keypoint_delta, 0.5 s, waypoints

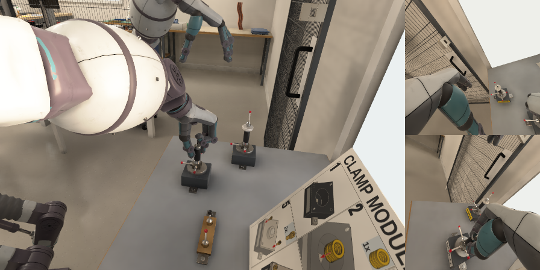R -2 383 553, 0 100 0, 81 0 59, 7, tips 21 38 154, 23 76 155, 9 54 93. L 16 162 734, 0 100 0, -97 0 -24, 119, tips 21 14 152, 30 -130 154, 6 -130 154. Base. Camera 496, 2 52 86, 100 -3 0

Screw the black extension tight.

R500500500505500504494500496t501510497i502489496m500500497 B500500500
